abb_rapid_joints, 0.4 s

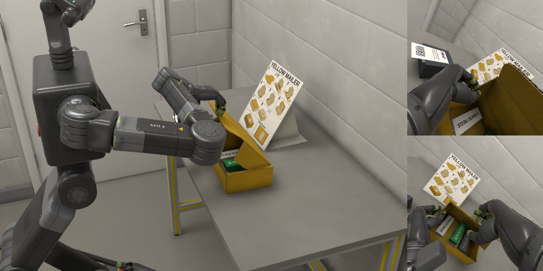R joints 79 19 -79 122 28 -100 83, 445 18 1045, 30 4 -95, 95 12 30, 31, tips 15 24 124, 21 71 126, 4 70 125, -12 70 122, -28 71 109. L joints 18 16 -51 108 -54 -85 155, 506 122 936, 96 -19 -22, -20 -98 0, 0, tips 15 -38 124, 21 -51 125, 5 -51 124, -12 -50 120, -27 -49 110. Torso joints 325. Base. Camera 24 -1335 1802, 24 82 -51, 96 -29 -3
T_ROB_R: MoveAbsJ [78.8,19.2,-79.3,121.6,28.1,-99.6,82.6], vmax, fine, tool0;
T_ROB_R: g_MoveTo 31.3;
T_ROB_R: Set_thumb [15.3,23.9,124.4];
T_ROB_R: Set_index [20.9,70.6,125.8];
T_ROB_R: Set_middle [3.8,69.7,125.3];
T_ROB_R: Set_ring [-12.5,69.8,122.0];
T_ROB_R: Set_little [-28.0,71.3,109.4];
T_ROB_L: MoveAbsJ [17.9,15.7,-50.7,107.9,-54.2,-84.7,155.3], vmax, fine, tool0;
T_ROB_L: g_MoveTo 0.0;
T_ROB_L: Set_thumb [14.6,-37.7,124.0];
T_ROB_L: Set_index [20.6,-50.9,124.8];
T_ROB_L: Set_middle [4.6,-51.1,124.1];
T_ROB_L: Set_ring [-12.1,-50.5,119.9];
T_ROB_L: Set_little [-27.5,-49.4,109.6];
Set_torso [324.8];
Set_base [0.0,0.0,0.0];

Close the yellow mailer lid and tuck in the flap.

T_ROB_R: MoveAbsJ [77.0,19.5,-82.3,124.1,23.6,-99.9,85.0], vmax, fine, tool0;
T_ROB_R: g_MoveTo 30.3;
T_ROB_R: Set_thumb [15.1,23.5,124.4];
T_ROB_R: Set_index [20.9,68.5,124.8];
T_ROB_R: Set_middle [3.8,69.4,125.3];
T_ROB_R: Set_ring [-12.4,69.9,121.9];
T_ROB_R: Set_little [-27.9,71.5,109.4];
T_ROB_L: MoveAbsJ [18.0,15.6,-50.6,108.1,-54.2,-84.7,155.2], vmax, fine, tool0;
T_ROB_L: Set_thumb [18.6,-54.8,118.1];
T_ROB_L: Set_index [20.0,-41.6,121.2];
T_ROB_L: Set_middle [4.8,-47.7,122.1];
T_ROB_L: Set_ring [-11.9,-48.9,119.2];
T_ROB_L: Set_little [-27.3,-49.8,109.6];
Set_torso [323.7];
Set_base [0.1,0.2,0.0];
